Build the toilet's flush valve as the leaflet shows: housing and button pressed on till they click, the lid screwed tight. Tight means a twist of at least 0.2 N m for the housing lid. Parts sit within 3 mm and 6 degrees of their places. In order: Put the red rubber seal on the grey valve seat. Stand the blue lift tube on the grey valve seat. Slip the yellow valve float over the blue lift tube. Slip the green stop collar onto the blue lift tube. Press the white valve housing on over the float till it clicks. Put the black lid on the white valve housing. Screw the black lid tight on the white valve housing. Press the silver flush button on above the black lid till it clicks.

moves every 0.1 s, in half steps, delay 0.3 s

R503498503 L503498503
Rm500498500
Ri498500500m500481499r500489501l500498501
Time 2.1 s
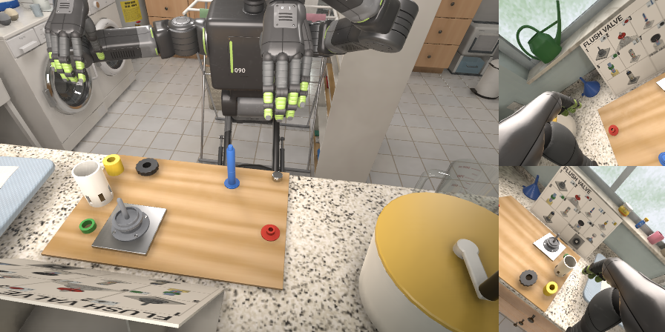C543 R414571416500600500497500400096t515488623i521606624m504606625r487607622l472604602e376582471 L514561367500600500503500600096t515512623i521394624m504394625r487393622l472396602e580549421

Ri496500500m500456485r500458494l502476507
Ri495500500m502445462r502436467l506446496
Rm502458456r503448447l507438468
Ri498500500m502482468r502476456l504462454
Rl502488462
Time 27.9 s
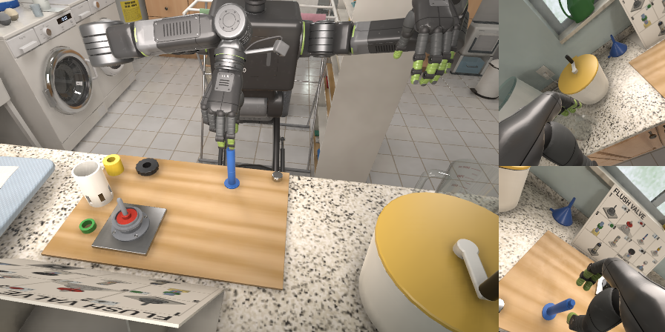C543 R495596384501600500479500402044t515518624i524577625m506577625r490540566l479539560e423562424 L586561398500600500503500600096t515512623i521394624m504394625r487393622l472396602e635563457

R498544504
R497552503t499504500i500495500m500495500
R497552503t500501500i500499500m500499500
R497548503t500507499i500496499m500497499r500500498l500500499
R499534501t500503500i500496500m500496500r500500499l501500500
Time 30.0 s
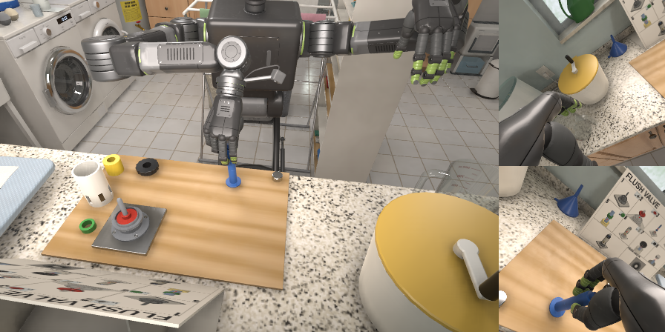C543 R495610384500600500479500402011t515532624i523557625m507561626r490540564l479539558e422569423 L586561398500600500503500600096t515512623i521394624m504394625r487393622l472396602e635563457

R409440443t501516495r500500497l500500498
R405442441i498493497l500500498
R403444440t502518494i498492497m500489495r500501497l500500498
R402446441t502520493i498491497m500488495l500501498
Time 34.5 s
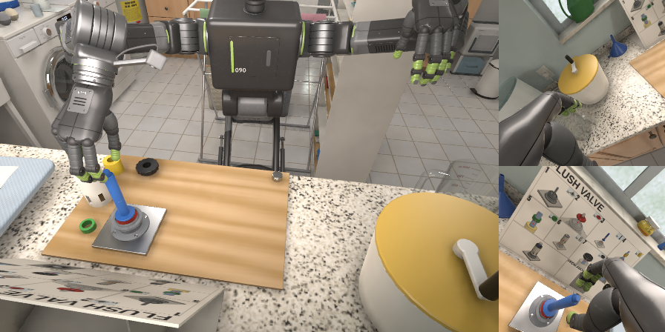C543 R441585351497600501480500402044t515517625i524576625m506577626r490540566l479539560e404564435 L586561398500600500503500600096t515512623i521394624m504394625r487393622l472396602e635563457

R438506607498500480500
R441528601498500480500
R444548596498500480500
R452570586498500483500
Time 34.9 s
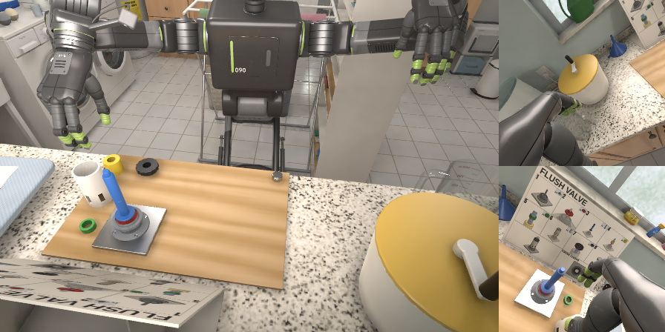C543 R431579368508600498479499402060t515509625i524584625m506584626r490540566l479539560e389566450 L585561398500600500503500600096t515512623i521394624m504394625r487393622l472396602e635563457

R458588575498500483500
R468600557498500480500
R476606542498500480500
R483606526498500483500
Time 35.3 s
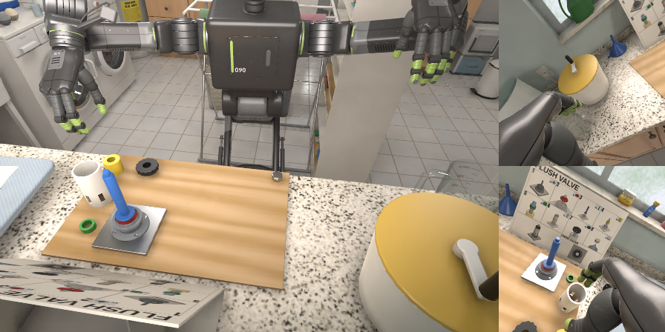C543 R421587386520598495479499402060t515509625i524584625m506584626r490540566l479539560e376575471 L585561398500600500503500600096t515512623i521394624m504394625r487393622l472396602e635563457

R489596518498500486500
R495572510498500489500
R498546504497500491500
R500522500
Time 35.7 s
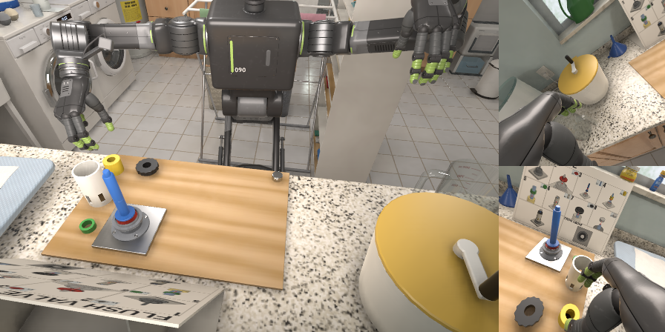C543 R417604394530595494479500402060t515509625i524584625m506584626r490540566l479539560e371581490 L585560398500600500503500600096t515512623i521394624m504394625r487393622l472396602e635563457

hold
hold
R501498501
hold
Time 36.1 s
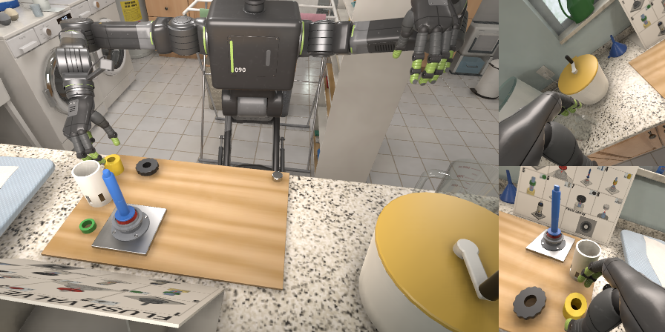C543 R416618395537593492479500402060t515509625i524584625m506584626r490540566l479539560e371582495 L585560398500600500503500600096t515512623i521394624m504394625r487393622l472396602e635563457

hold
hold
R503498500
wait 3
R500510500t500504500i500496500m500496500
R500522500i500498500m500498499
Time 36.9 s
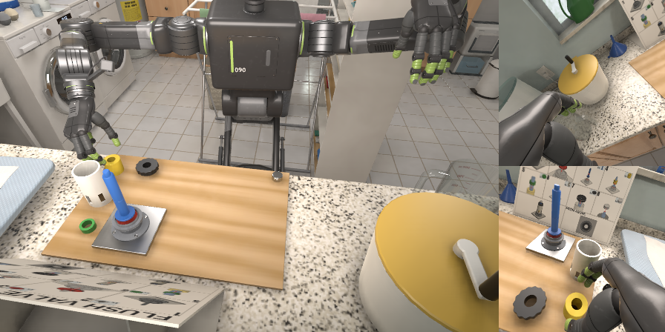C543 R416618395537593492479500402060t515509625i524584625m506584626r490540566l479539560e371582495 L585560398500600500503500600096t515512623i521394624m504394625r487393622l472396602e635563457

R500534500t500511499i500495500m500494499r500501498l500500498
R500536500t500503500m500496500r499500500l501500500
R501532501t500504500i500495500m500495500
R501522501t500503500i500495500m500495500r500500501l500500501
Ri500495500m500495500
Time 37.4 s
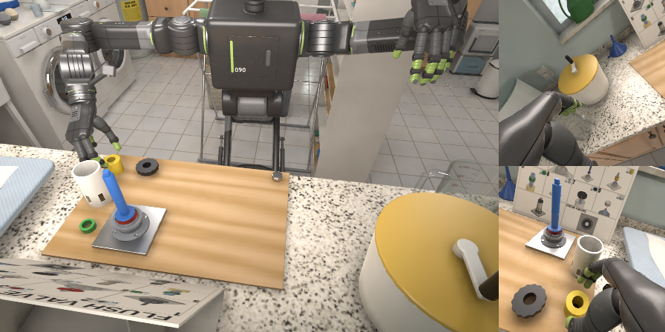C543 R416621395537593492479500402052t515514625i524581625m506581625r490540566l478539559e371582495 L585560398500600500503500600096t515512623i521394624m504394625r487393622l472396602e635563457

Rt500504500i500495500m500495500
Rt500504500i500495500m500495500
Rt500499500i500495500m500501500
Ri500495500m500501500
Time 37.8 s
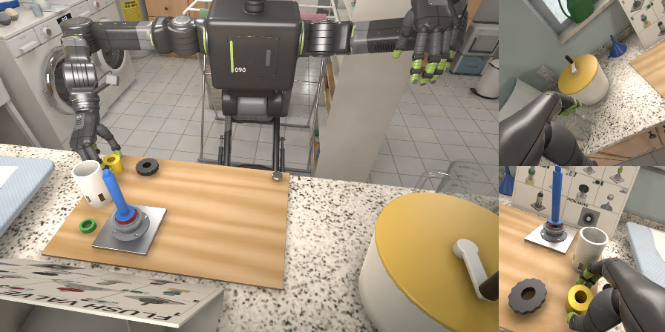C543 R416627395537593492479500402041t515519624i524575625m506574625r490540566l478539560e371582495 L585560398500600500503500600096t515512623i521394624m504394625r487393622l472396602e635563457

Rt500507499i500497499m500496499
Rt501517497i499495499m500492498r500500497l501500497
Rt501516497i499497499m500493498
Rt501515497i499494499m500493498r500500497
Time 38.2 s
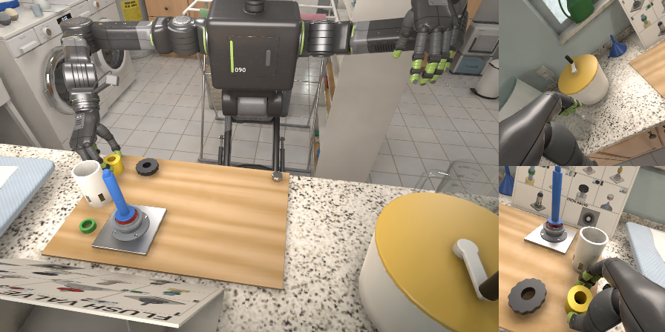C543 R416626395537593492479500402039t515518625i524570626m506574625r490540566l478539560e371582495 L585560398500600500503500600096t515512623i521394624m504394625r487393622l472396602e635563457

R500490500t501516497i499493498m500492498r500500497l501500498
R500476500l501500498
R501450499r500500497l500500498
R504426496t501517496r500500497l500500498
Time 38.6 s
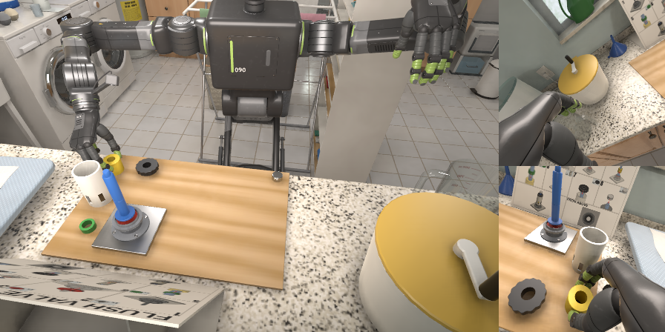C543 R416626395537593492479500402035t515521624i524571625m506572625r490540563l479539557e371582495 L585560398500600500503500600096t515512623i521394624m504394625r487393622l472396602e635563457

R508406488i499492498m500491497l500500498
R514396476r500501497l500501498
R521394464t501518496l500501498e507486434
R529398452e512478418
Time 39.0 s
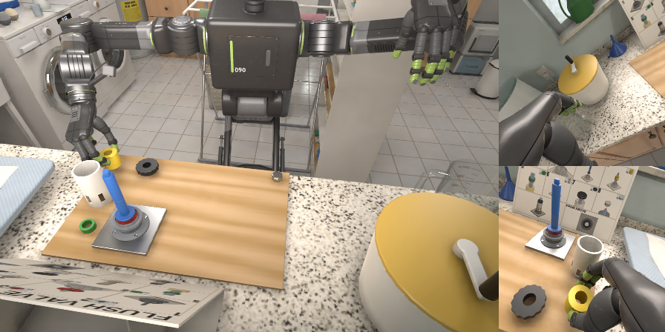C543 R416619395537593492479500402035t515521624i524571625m506572625r490540560l479539554e371582494 L585560398500600500503500600096t515512623i521394624m504394625r487393622l472396602e635563457

R533406439t501519496m499490497r499501499l500501499
R539416431l500501499
R544422421i499491498r500501499
R546434417t502520495r500501499
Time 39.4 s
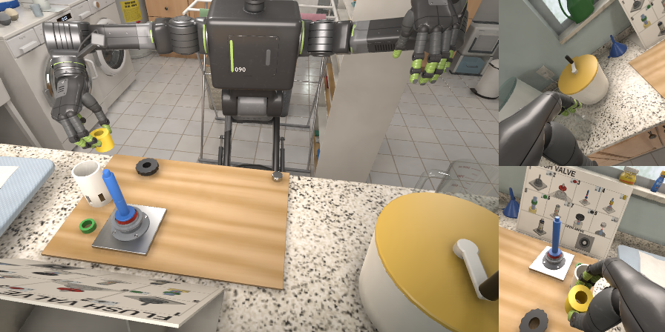C543 R419599388537593492479500402035t515521624i524570625m507572625r490541557l479540552e372579483 L585560398500600500503500600096t515512623i521394624m504394625r487393622l472396602e635563457

R549444411r500502499
R552454409t502521495m500489497
R552464409t501521495
R548476414e561472427
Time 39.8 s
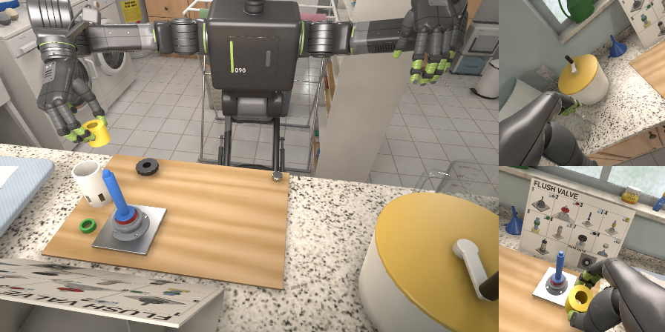C543 R427585374537593493479501402035t515521624i524570625m506572625r490542556l478541551e379574464 L585561398500600500503500600096t515512623i521394624m504394625r487393622l472396602e635563457

R538490429
R526502451
R514506474
R505506490
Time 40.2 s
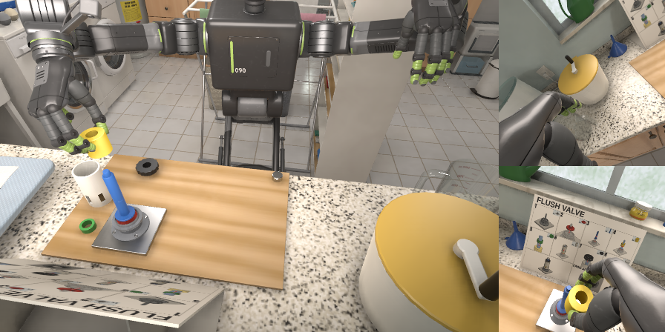C543 R436578358537593493480501402035t515521624i524570625m506572625r490543556l478541551e391568446 L585561398500600500503500600096t515512623i521394624m504394625r487393622l472396602e635563457

hold
hold
hold
hold
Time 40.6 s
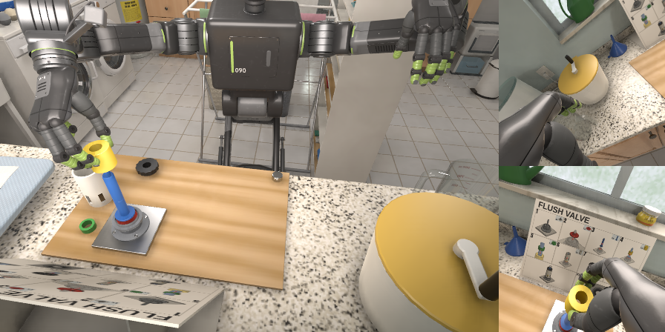C543 R441578349537593493480501402035t515521624i524570625m506572625r490543556l478541551e396567441 L585561398500600500503500600096t515512623i521394624m504394625r487393622l472396602e635563457

hold
hold
R498496504
hold
hold
R499498501
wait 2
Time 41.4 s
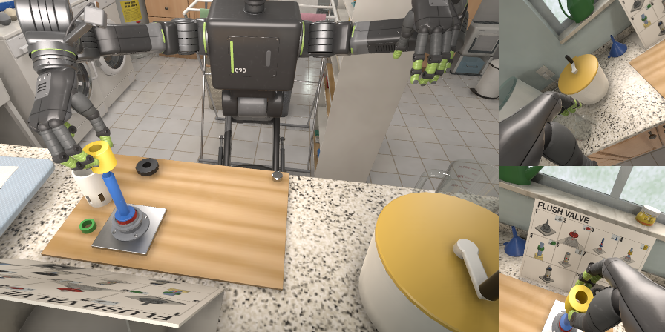C543 R440579349537593492479500402035t515521624i524570625m506572625r490543556l478541551e396567441 L585561398500600500503500600096t515512623i521394624m504394625r487393622l472396602e635563457

R501504501501500507500
R504510502502500511500
R506518500
R501524501501500504500
R500526503
R498522504
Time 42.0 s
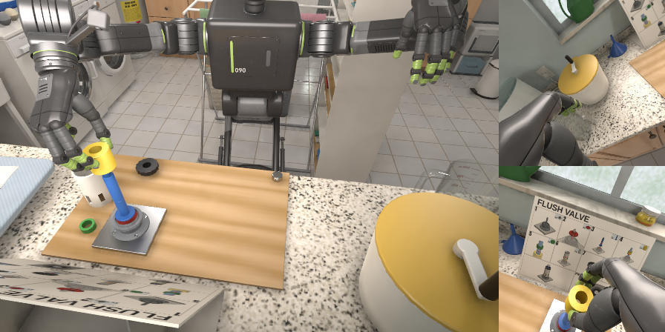C543 R440580349534594493479500402035t515521624i524570625m506572625r490543556l478541551e396567441 L585561398500600500503500600096t515512623i521394624m504394625r487393622l472396602e635563457

R500514503
R499504501
hold
hold
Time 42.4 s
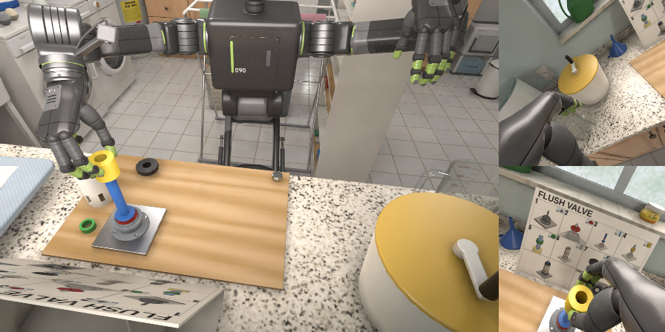C543 R441584349532595494479500402035t515521624i524570625m506572625r490543556l478541551e396569441 L585561398500600500503500600096t515512623i521394624m504394625r487393622l472396602e635563457

hold
R500518503
R500542503
R499572501
R499588501
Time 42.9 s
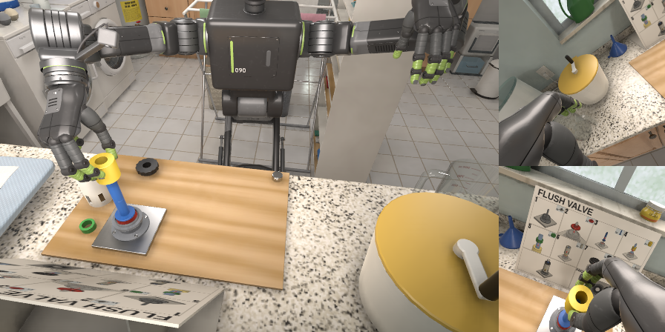C543 R441585349532595494479500402035t515521624i524570625m506572625r490543556l478541551e396569441 L585561398500600500503500600096t515512623i521394624m504394625r487393622l472396602e635563457

R500596503
R500588503t500516497i499493499m500491497
R500566503t500505499i500498500m500497499
R500544503t500499500i500501500m500501500
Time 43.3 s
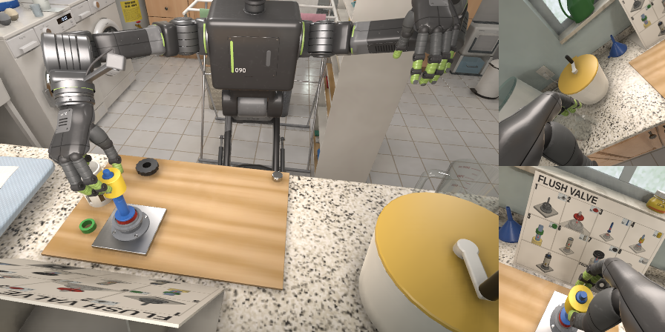C543 R441597349532595494479501402035t515521624i524570625m506572625r490543556l478541551e393574442 L585561398500600500503500600096t515512623i521394624m504394625r487393622l472396602e635563457

R500520503t500499500i500501500m500501500
Rt500499500i500502500m500502500
Rt500498500i500502500m500502500
Rt500495500i500506500m500506500r500499501l500499501
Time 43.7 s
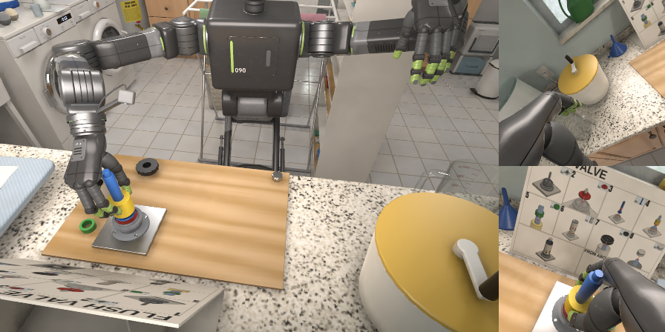C543 R441610349532595494479500402036t515520624i524571625m506572625r490543556l478541551e392580444 L585561398500600500503500600096t515512623i521394624m504394625r487393622l472396602e635563457

Rt500491500i500510500m500509500r500499502l501498503
Rr500498506l501498505
Rr500499504
Rt500499500i500502500r500499507
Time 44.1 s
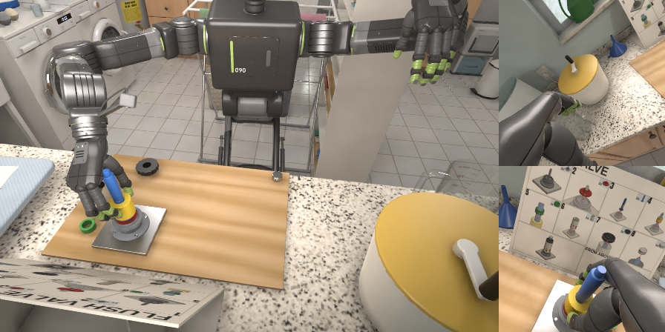C543 R441612349532595494479500402043t515517624i524574625m506576626r490543556l478541551e391581444 L585561398500600500503500600096t515512623i521394624m504394625r487393622l472396602e635563457

R499490501r500499505l500500502
R499476501r500498503
R499452501r500500502l500500502
R501428501r500500501
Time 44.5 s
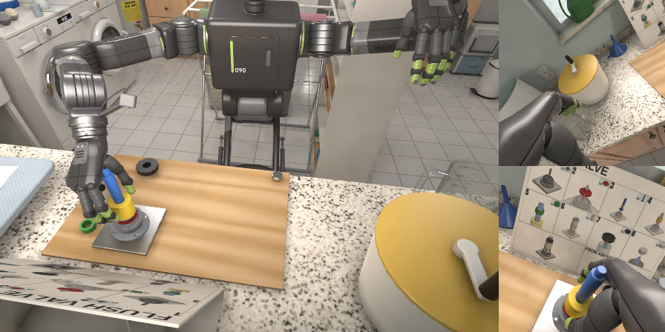C543 R441612349532595494479500402058t515510624i524583625m506583626r490541562l479539556e391581444 L585561398500600500503500600096t515512623i521394624m504394625r487393622l472396602e635563457

R500410503l500500502
R500402503
R494414503
R489444502501498504500
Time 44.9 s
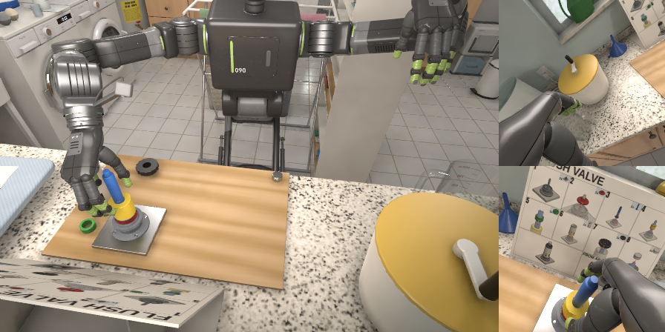C543 R441605349532595494479500402058t515510624i524583625m506583626r490540566l478539558e392578443 L585561398500600500503500600096t515512623i521394624m504394625r487393622l472396602e635563457

R472486502503500509500
R457528501502500514500
R445560502504500519500e484514515
R438580503503500521500e481518518
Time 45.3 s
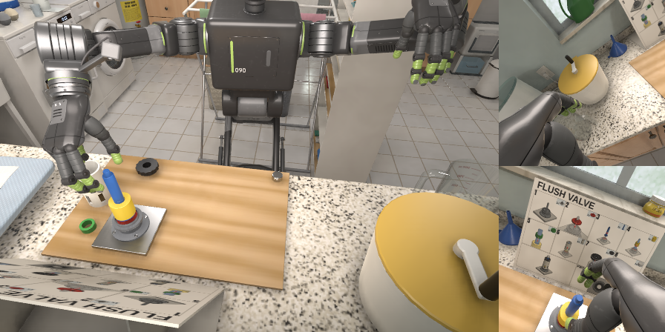C543 R440589349531595494479500402058t515510624i524583625m506583626r490540566l478539559e395572441 L585561398500600500503500600096t515512623i521394624m504394625r487393622l472396602e635563457

R438588503505500523500t500505500i500495500m500495500
R440592503505500523500
R450592502503500521500t500505500i500495500m500495500
R459586503503500521500t500501500i500499500m500499500
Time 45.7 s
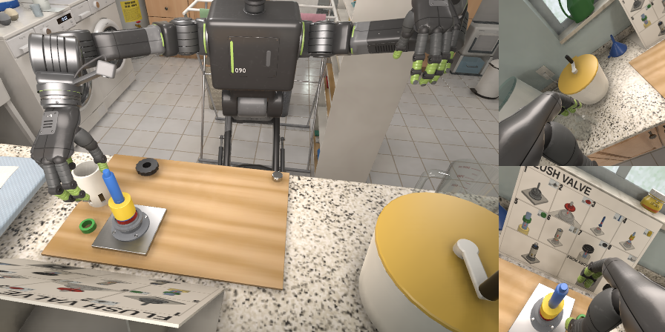C543 R430599349521598496480500402058t515511624i524583625m506583626r490540566l478539559e392573444 L585561398500600500503500600096t515512623i521394624m504394625r487393622l472396602e635563457

R470572503502500517500t500506499i500497500m500496499r500500499l501500499
R483552502501500513500t500501500i500498500m500498500r499500500l501500500
R494530503501500507500t500505500i500497500m500497500r500500499
R499512501t500499500i499500500m501500500r500500501l500500501
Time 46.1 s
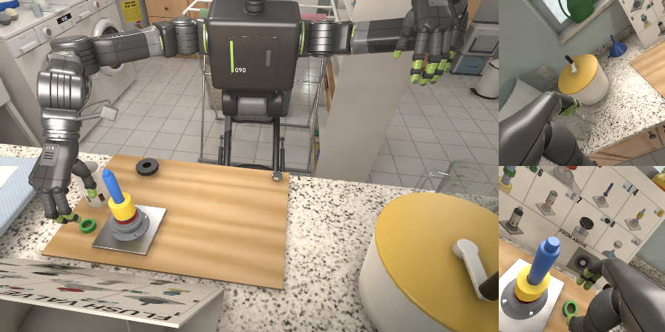C543 R420616349506600499479500402048t515515624i524578625m506578626r490540566l478539559e390579446 L585561398500600500503500600096t515512623i521394624m504394625r487393622l472396602e635563457

R501502501i500501500
Rt500498500i500501500m500501500
hold
R500500503t500502500i500498500m500498500
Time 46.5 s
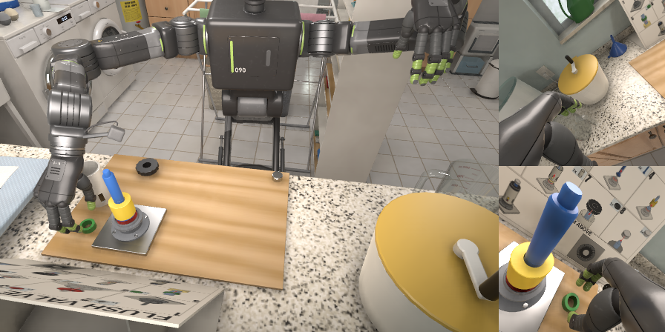C543 R417624349500600500480500402041t515519624i524575625m506575625r490540566l479539559e390581446 L585561398500600500503500600096t515512623i521394624m504394625r487393622l472396602e635563457

R500512503t500505500r500500499l500500499
R499526501t500502500i500498500m500498500l501500500
R499532501t500504500i500495500m500495500
R499526501t500504500i500495500
R500514503i500495500m500495500
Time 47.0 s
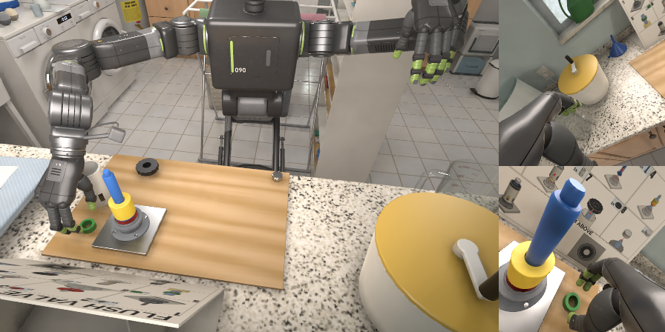C543 R417624349500600500480500402042t515518624i524576625m506575625r490540567l479539560e390581446 L585561398500600500503500600096t515512623i521394624m504394625r487393622l472396602e635563457

Rt500504500i500495500m500495500
Rt500504500i500495500m500495500
R501498501i500495500m500495500
Rt499500500i500499500m500499500
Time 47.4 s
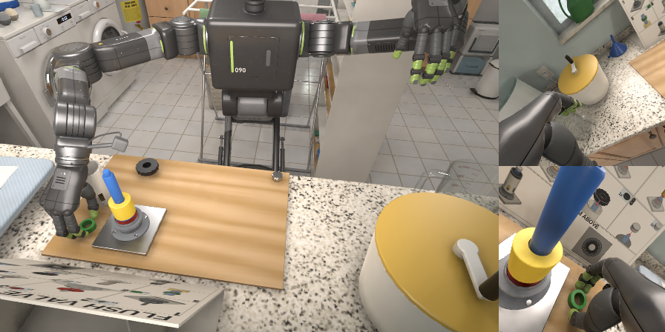C543 R417630349500600500480500402032t515523624i524570625m507570625r490540566l479539560e390583446 L585561398500600500503500600096t515512623i521394624m504394625r487393622l472396602e635563457

Rt500507499i500497499m500497499l500500499
Rt501514496i499495498m500495497r500500497l500500498
Rt502519495i499492498m499492497l500500497
Rt502517495r500500497
R500490503i499491498m499491497r500500497l501500497
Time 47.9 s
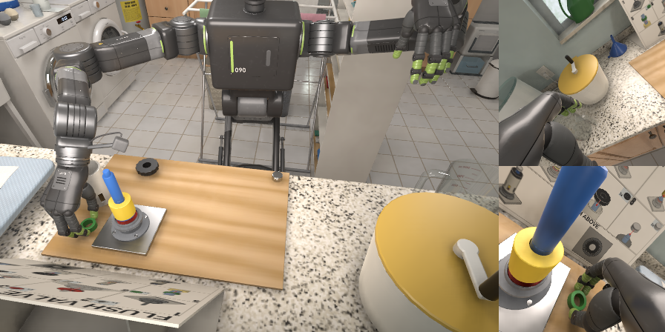C543 R417630349500600500480500402027t515524625i524566626m507566626r490540566l479539559e390583446 L585561398500600500503500600096t515512623i521394624m504394625r487393622l472396602e635563457

R500476503m500491497r500500497
R500452503t501516496r500500497l501501498
R501430501r500500497l500500498
R506410500
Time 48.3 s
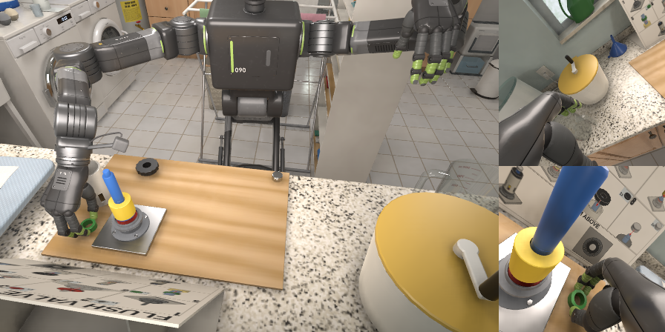C543 R417630349500600500480500402024t516527624i524566625m506566625r490540562l479539556e390583446 L585561398500600500503500600096t515512623i521394624m504394625r487393622l472396602e635563457

R511398500r500501497l500500498
R520390501
R524390502
R534392501m500492497r499501499l500501499
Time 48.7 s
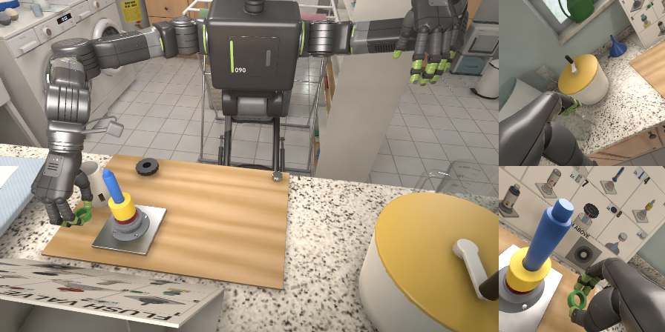C543 R417619349500600500479500402024t516526624i524565625m506565625r490540559l479539553e390579445 L585561398500600500503500600096t515512623i521394624m504394625r487393622l472396602e635563457

R541396503
R554402502
R564410501r500502499l500501499e543448473
R568430500
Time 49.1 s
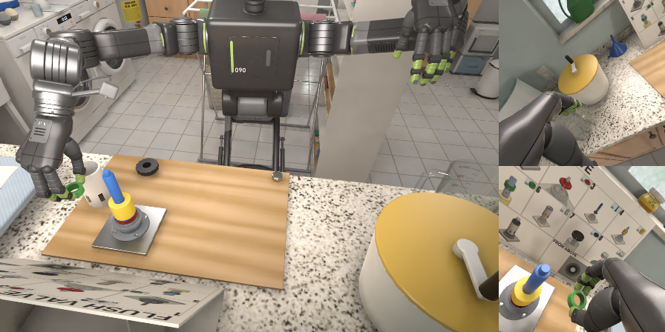C543 R422599349500600500480500402024t516526624i524565625m506565625r490541557l479540552e394571442 L585561398500600500503500600096t515512623i521394624m504394625r487393622l472396602e635563457

R566458501
R554486502
R534508504
R514516503
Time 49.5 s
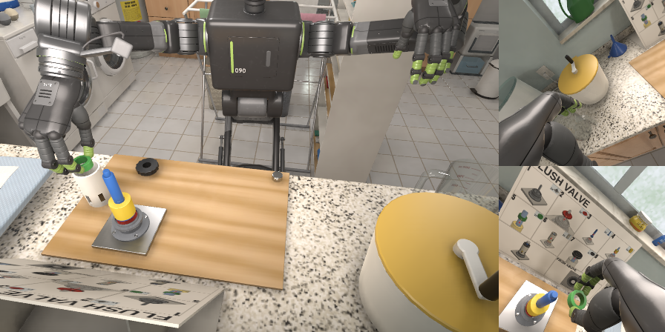C543 R433582349500600500480500402024t516526624i524565625m506566625r490543556l478541551e402562437 L585561398500600500503500600096t515512623i521394624m504394625r487393622l472396602e635563457

hold
hold
hold
hold
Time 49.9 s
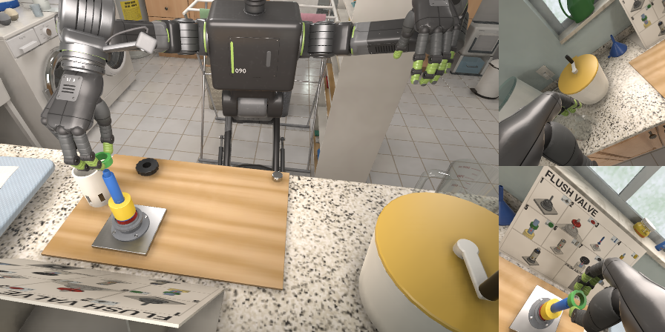C543 R441582349500600500480500402024t516526624i524565625m506566625r490543556l478542551e405561435 L586561398500600500503500600096t515512623i521394624m504394625r487393622l472396602e635563457

R499508501499500499500
R497518500497500497500
R496526501497500497500
R496526501
R497522503
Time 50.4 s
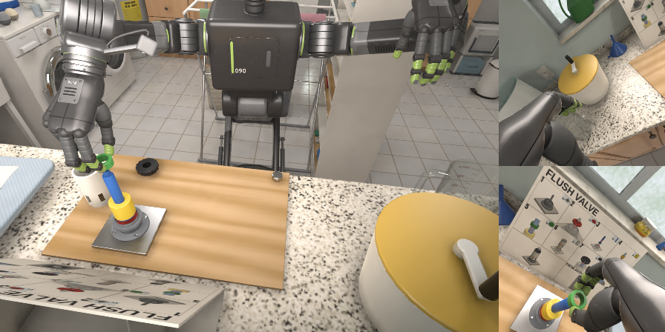C543 R441583349500600500480500402024t516526624i524565625m506566625r490543556l478542551e405561435 L586561398500600500503500600096t515512623i521394624m504394625r487393622l472396602e635563457

R500516503
R500508503
hold
hold
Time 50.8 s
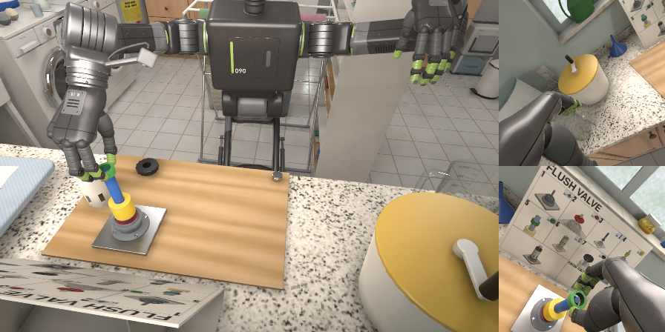C543 R441588349502600499480499402024t516526624i524565625m506566625r490543556l478542551e402564436 L585561398500600500503500600096t515512623i521394624m504394625r487393622l472396602e635563457

R499498501
hold
R499510501
R500528503
R500552503
R500570503
